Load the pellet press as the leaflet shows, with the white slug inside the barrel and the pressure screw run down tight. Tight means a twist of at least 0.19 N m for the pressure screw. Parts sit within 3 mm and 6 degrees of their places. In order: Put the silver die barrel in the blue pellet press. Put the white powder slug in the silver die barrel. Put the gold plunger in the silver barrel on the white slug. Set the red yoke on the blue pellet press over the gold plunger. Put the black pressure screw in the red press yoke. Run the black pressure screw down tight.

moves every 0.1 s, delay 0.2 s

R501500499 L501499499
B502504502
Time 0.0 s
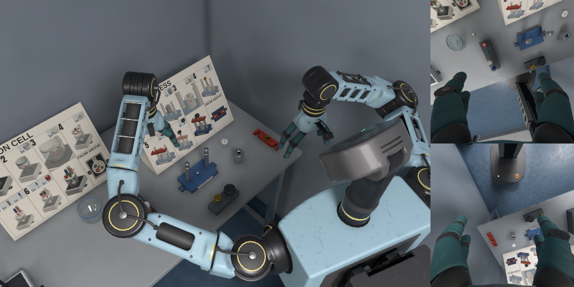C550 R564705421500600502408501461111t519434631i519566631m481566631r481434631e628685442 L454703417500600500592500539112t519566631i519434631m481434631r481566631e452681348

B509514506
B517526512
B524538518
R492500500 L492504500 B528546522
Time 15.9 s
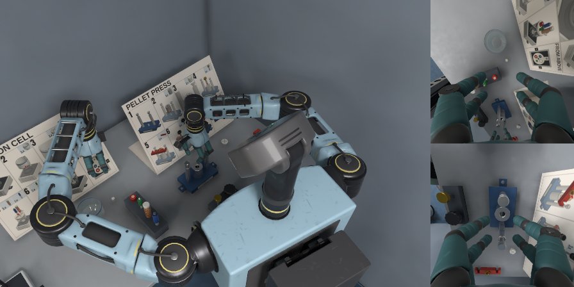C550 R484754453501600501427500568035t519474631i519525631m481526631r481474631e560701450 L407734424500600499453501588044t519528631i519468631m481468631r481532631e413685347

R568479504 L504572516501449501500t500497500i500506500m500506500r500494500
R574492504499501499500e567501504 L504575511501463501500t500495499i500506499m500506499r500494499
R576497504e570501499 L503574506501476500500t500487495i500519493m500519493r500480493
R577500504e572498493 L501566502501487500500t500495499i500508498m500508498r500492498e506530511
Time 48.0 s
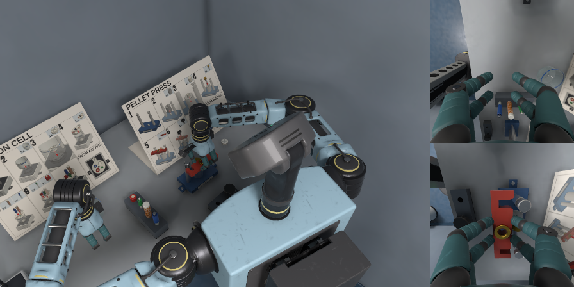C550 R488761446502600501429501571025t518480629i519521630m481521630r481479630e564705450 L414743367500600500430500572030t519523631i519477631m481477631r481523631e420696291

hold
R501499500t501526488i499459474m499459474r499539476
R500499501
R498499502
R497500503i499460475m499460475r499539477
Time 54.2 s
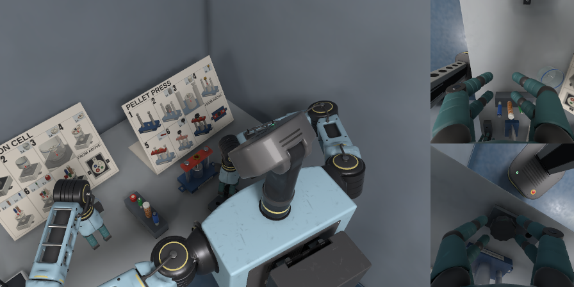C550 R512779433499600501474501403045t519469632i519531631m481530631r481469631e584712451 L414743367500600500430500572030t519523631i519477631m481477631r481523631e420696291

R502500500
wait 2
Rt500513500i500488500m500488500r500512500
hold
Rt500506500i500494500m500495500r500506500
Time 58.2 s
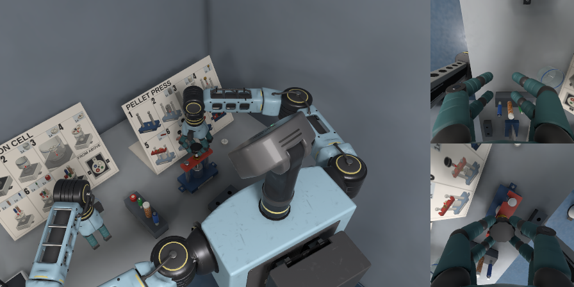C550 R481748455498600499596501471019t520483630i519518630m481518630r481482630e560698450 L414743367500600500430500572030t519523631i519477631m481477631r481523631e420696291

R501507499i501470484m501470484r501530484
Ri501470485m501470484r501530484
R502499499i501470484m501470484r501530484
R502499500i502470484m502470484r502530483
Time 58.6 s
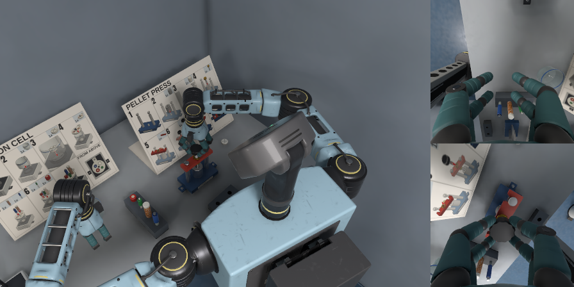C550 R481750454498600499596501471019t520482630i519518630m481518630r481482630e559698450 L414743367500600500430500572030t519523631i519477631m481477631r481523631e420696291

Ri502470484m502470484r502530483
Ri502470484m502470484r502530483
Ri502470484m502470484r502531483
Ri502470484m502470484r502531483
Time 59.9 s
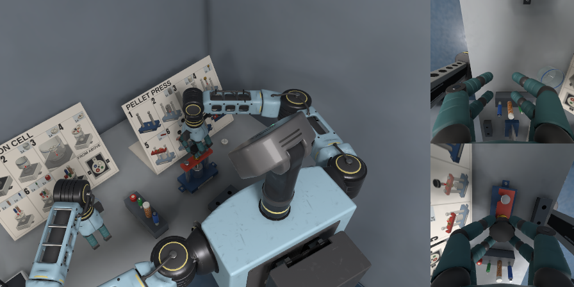C550 R482750455498600499576501435020t520482630i519518630m481518630r481482630e559699449 L414743367500600500430500572030t519523631i519477631m481477631r481523631e420696291

R501500499500578500500i502470484m502470484r502531483e499501500
R501500499500579500500i502470484m502470484r502531483 Le499504501
R501500499500579500500i502470484m502470484r502531483
R501500499500579500500i502470484m502470484r502531483
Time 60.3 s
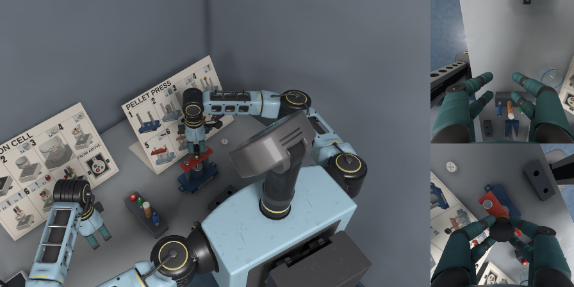C550 R483750455498600501505501400020t520482630i519518630m481518630r481482630e559700449 L415743367500600500430500572030t519523631i519477631m481477631r481523631e420696291

R501500500500579501500i502470484m502470484r502531483
R501500500500579501500i502470484m502470484r502531483
R501500500500579501500i502470484m502470484r502531483
R501500500500579500500i502469484m502470484r502531483e499503499
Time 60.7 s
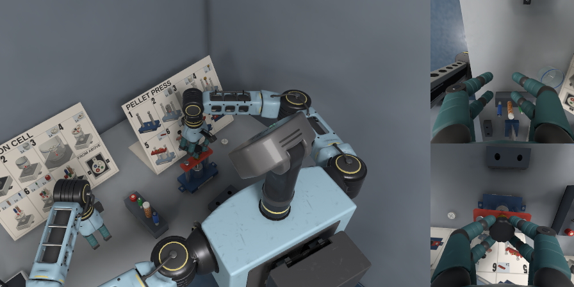C550 R484750454499600502428501431020t520482630i519518630m481518630r481482630e559700449 L415743367500600500430500572030t519523631i519477631m481477631r481523631e420696291

R501500500499579500500i503470484m502470484r502531483
R501500500499579500500i503470484m503470484r503531483
R501500499500579501500i503470484m503470484r503531483e500501500
R501500499500578501500i503470484m503470484r503531483
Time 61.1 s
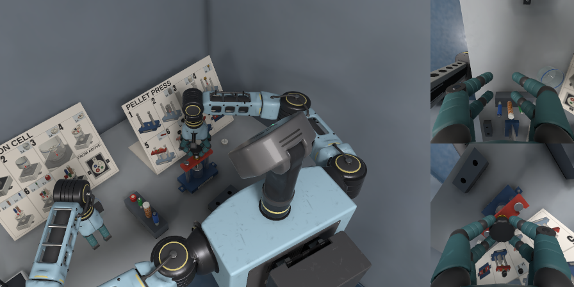C550 R483750453501600501400501509020t520482630i519518630m481518630r481482630e559701449 L415743367500600500430500572030t519523631i519477631m481477631r481523631e420696291

R500500499500578501500i503470484m503470484r503531483
R500500499500579500500i503470484m503470484r503531483
R500500499500579500500i503470484m503470484r503531483
R500499499500579500500t497517493i503470484m503470484r503531483e499503499
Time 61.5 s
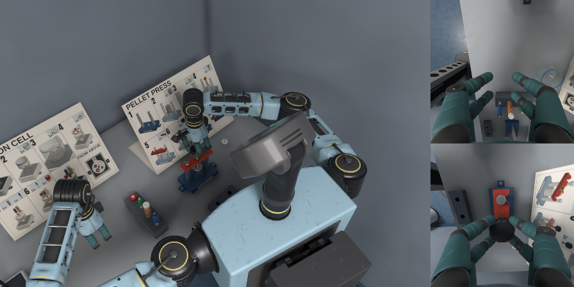C550 R483751452501600500440500580019t520482630i519518630m481518630r481482630e559702449 L415743367500600500430500572030t519523631i519477631m481477631r481523631e420696291

R500499499500579501500i503470484m503470484r503531483
R501499499500579501500i503470484m503470484r503531483
R501499499500579501500i503469484m503469483r503531483e501502500
R501499499500578501500i503469484m503469483r503531483
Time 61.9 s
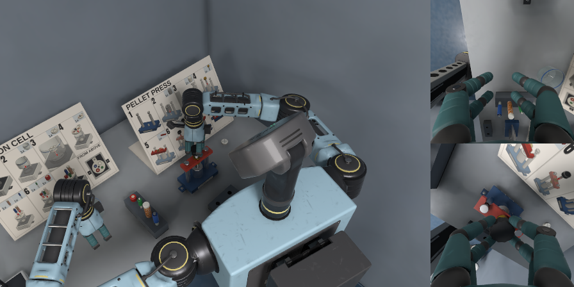C550 R481751452501600499521501598020t519482630i519518630m481518630r481482630e558703449 L415743367500600500430500572030t519523631i519477631m481477631r481523631e420696291

R500499499500572500500i503469484m503469484r503531483
R500499499500562500500i503469484m503469484r503531483
R500499499500544500500i503469484m503469484r503531483
Ri503470484m503469484r503531483
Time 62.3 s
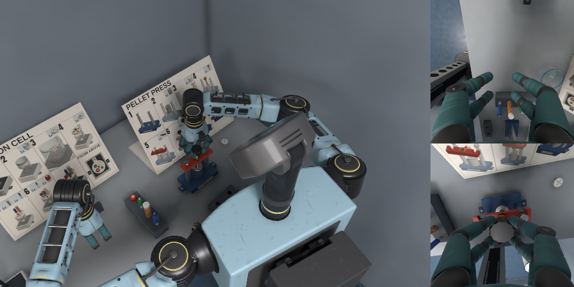C550 R481751453500600498586501551020t519482630i519518630m481518630r481482630e559704449 L415743367500600500430500572030t519523631i519477631m481477631r481523631e420696291

R501499499500511501500i503470484m503469484r503531483
Ri503470484m503469484r503531483
Ri503469484m503469484r503531483
Ri503469484m503469484r503531483
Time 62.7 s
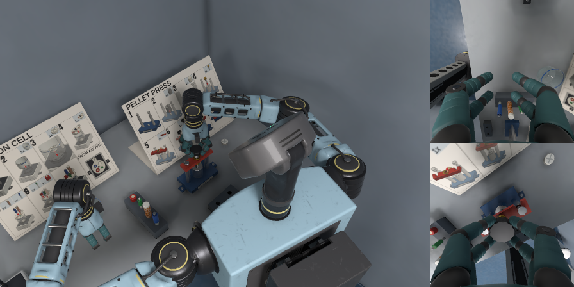C550 R481751454500600498597501524020t519482630i519518630m481518630r481482630e558705449 L414743367500600500430500572030t519523631i519477631m481477631r481523631e420696291

Rt499515494i502472486m502472486r502529485
Rt499507498i501487495m501487495r501514495
R501499499500498500500t500499500i500501500m500501500r500499500
R501499498500493500500t500497500i500503500m500503500r500497500
R501499498500487500500t499495500i500504500m500504500r500496500
R502499499500475500500t499489500i500510500m500510500r500490500
R502499499500462500500t499488500i500510500m500511500r500489500
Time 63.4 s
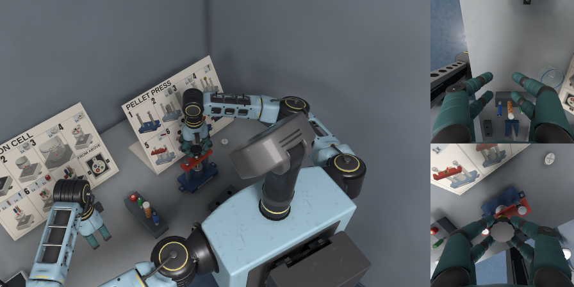C550 R481751454500600498597501525025t520480630i519521631m481521631r481480630e558705449 L414743367500600500430500572030t519523631i519477631m481477631r481523631e420696291

R503499499500447501500t499492500i500509500r500492500e500496501
R503499499500435501500i500503500m500504500
R502499500501426501500t500500501
R502500500501422500500r500500501e500493501
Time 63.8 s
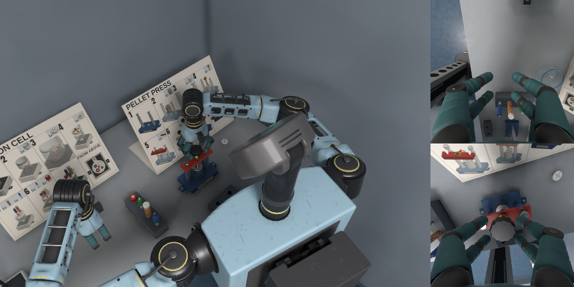C550 R481751453500600498582501557046t519469630i519531631m481530631r481470631e558705449 L414743367500600500430500572030t519523631i519477631m481477631r481523631e420696291

R501500500501420500500
R501500500500420500500m500499500
R501500500500419500500
R502499500500419500500
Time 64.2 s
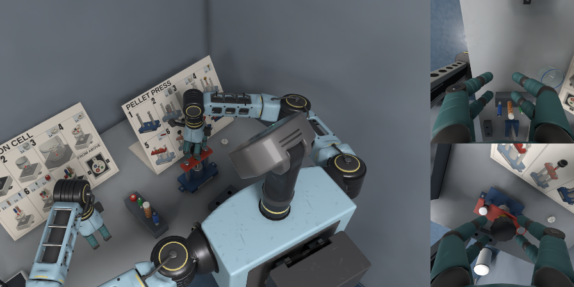C550 R482751452501600500515500599046t519469631i519531631m481532631r481469631e559703449 L414743367500600500430500572030t519523631i519477631m481477631r481523631e420696291

R502499500500419500500e499496500
R501499499500419500500
R501499499500420500500
R501499499500420500500e499494500
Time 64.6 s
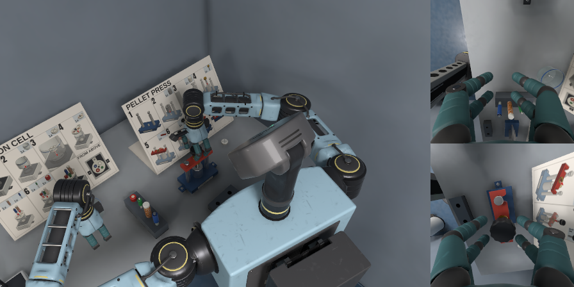C550 R483751452501600501434500575046t519469631i519531631m481531631r481469631e559702449 L414743367500600500430500572030t519523631i519477631m481477631r481523631e420696291

R501499500501420500500
R501500500501419500500
R501499500500419500500
R502499500500419500500
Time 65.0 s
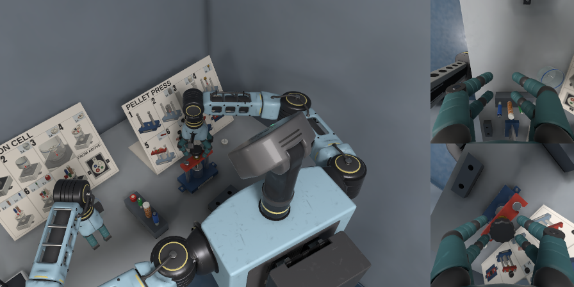C550 R484751453500600501400500498046t519469631i519531631m481531631r481469631e559701449 L414743367500600500430500572030t519523631i519477631m481477631r481523631e420696291

R502499499500419500500e500496500
R502500499501419500500
R501500499501419500500
R501500499501419500500
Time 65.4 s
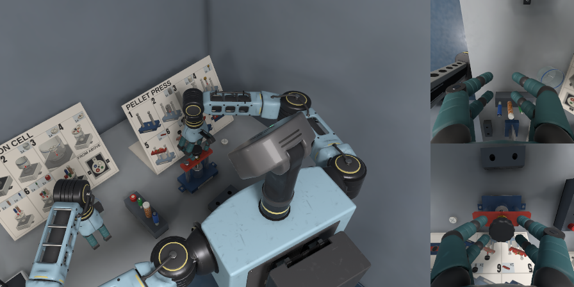C550 R484751454499600501437500422046t519469631i519531631m481531631r481469631e559700449 L414743367500600500430500572030t519523631i519477631m481477631r481523631e420697291

R501499499500419500500
R501499500500419500500e498497499
R501499500500420500500 Le499499501
R501500500501420500500e500494500
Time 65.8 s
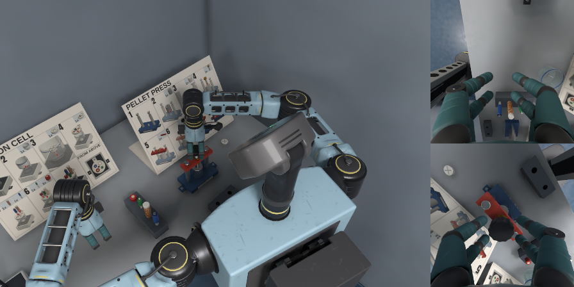C550 R482751455498600500520501402046t519469631i519531631m481531631r481469631e559700449 L414743367500600500430500572030t519523631i519477631m481477631r481523631e420697291

R502500499501427500500
R502499499501437501500
R502499500500456500500
R502500500500474500500
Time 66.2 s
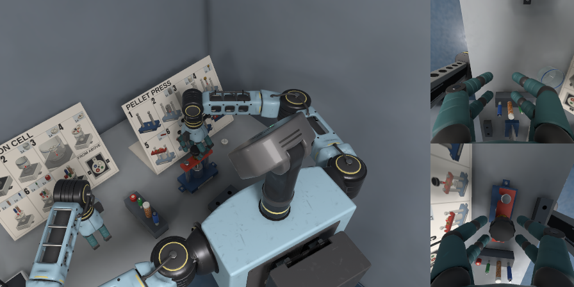C550 R481751454499600499587501451046t519469631i519531631m481531631r481469631e559699449 L414743367500600500430500572030t519523631i519477631m481477631r481523631e420697291

hold
hold
R501499499
hold
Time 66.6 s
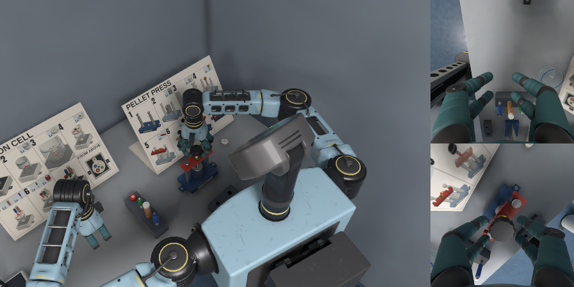C550 R481751454499600499599501487046t519469631i519531631m481531631r481469631e559699449 L414743367500600500430500572030t519523631i519477631m481477631r481523631e420697292

hold
hold
Rt500509500i500492501m500492501r500509500
Rt500512500i500488501m500489501r500512500
Rt500512500i500488500m500488500r500512500
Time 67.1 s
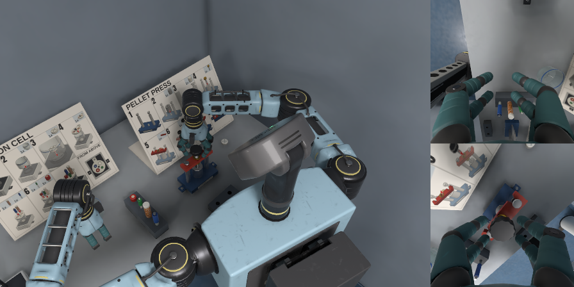C550 R481751454499600499599501488046t519469631i519531631m481531631r481469631e559699449 L414743367500600500430500572030t519523631i519477631m481477631r481523631e420697292

Rt500506499i500491498m500491498r500510498
Rt500514494i500477490m500478491r500522490
Rt500520490i500469484m500471485r500530484
R502499499500504501500t500517492i500472487m500475488r500526487
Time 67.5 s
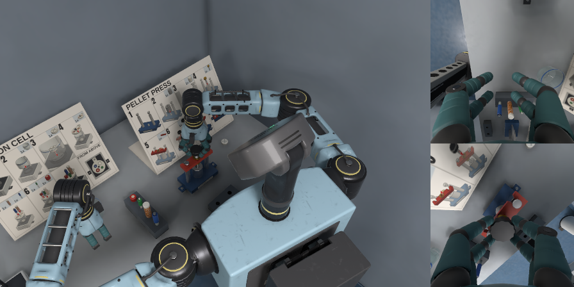C550 R481751454499600499599501488027t519479631i519522631m481521631r481480631e559699449 L414743367500600500430500572030t519523631i519477631m481477631r481523631e420697292

R501499500500517501500t499517493i500472486m500474487r500526487
R501499500500533501500t499518492i500469484m500471485r500529484
R501499501500551500500i500468484m500470485r500530484
R501499501500564500500t499519492i500467483m500469484r500531483e498501499
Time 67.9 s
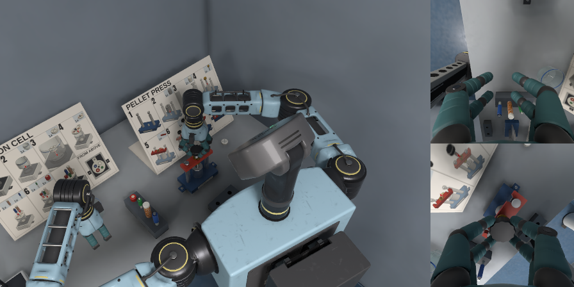C550 R481751454499600499598501479022t520482629i519520630m481519630r481483630e559699450 L414743367500600500430500572030t519523631i519477631m481477631r481523631e420697291

R501499501500572500500t499522490i500463479m500465480r500535479
R501499500500575500500t499525487i500460474m500462475r500538474
R501499500500577500500t499527486i500458472m500460473r500540472e498501499
R501499500500577500500
